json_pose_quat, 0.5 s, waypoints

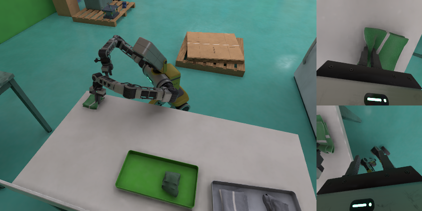R 368 -219 908, 0 0 -100, -57 -82 0, 55. L 525 -72 822, 27 13 -95, 72 -69 11, 10. Base. Camera 558 991 1822, -31 -60 -74, -88 47 0
{"right": {"position": [0.368, -0.219, 0.908], "rotation": [0.001, 0.955, -0.298, -0.002], "gripper": 0.055}, "left": {"position": [0.525, -0.072, 0.822], "rotation": [0.005, -0.907, -0.394, -0.150], "gripper": 0.010}, "base": [0.000, 0.000, 0.000]}

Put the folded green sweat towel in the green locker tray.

{"right": {"position": [0.369, -0.219, 0.907]}, "left": {"position": [0.503, -0.058, 0.940], "rotation": [0.006, -0.907, -0.394, -0.149], "gripper": 0.005}}
